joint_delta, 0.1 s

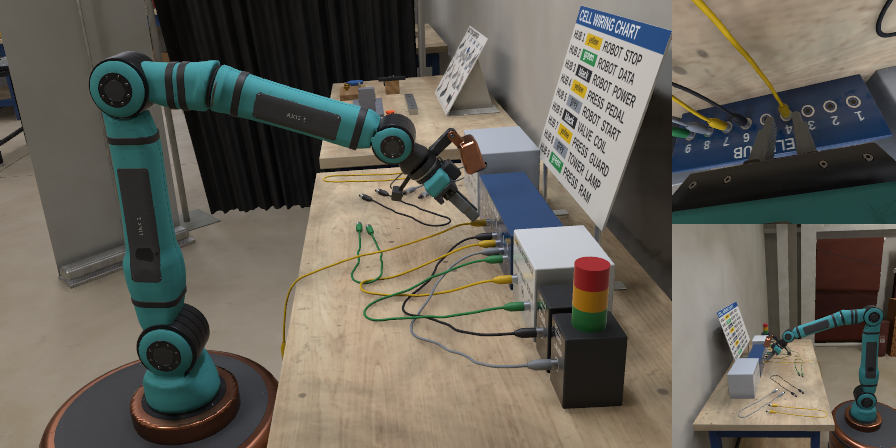R joints 0 -4 114 6 28 -9, 747 15 78, 67 6 -74, -9 100 -1, 23. Base. Camera 674 -1350 608, -14 92 -37, 99 12 -8

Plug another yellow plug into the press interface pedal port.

R509469504395522648500
